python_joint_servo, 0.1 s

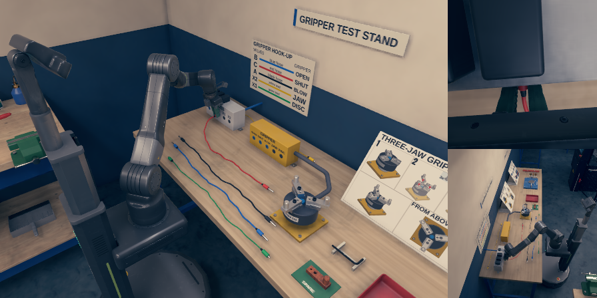R joints -38 49 62 -9 59 42, 631 328 913, 21 0 -98, 0 -100 0, 13. Torso joints 405. Base. Camera -210 -913 1764, 47 66 -59, 81 -59 -2
arm.servo_j([-0.663, 0.861, 1.089, -0.150, 1.025, 0.730])
arm.gripper.move(0.013)
torso.move(0.405)
base.move(0.000, 0.000, 0.000)

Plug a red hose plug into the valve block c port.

arm.servo_j([-0.664, 0.857, 1.098, -0.151, 1.022, 0.732])
arm.gripper.move(0.029)
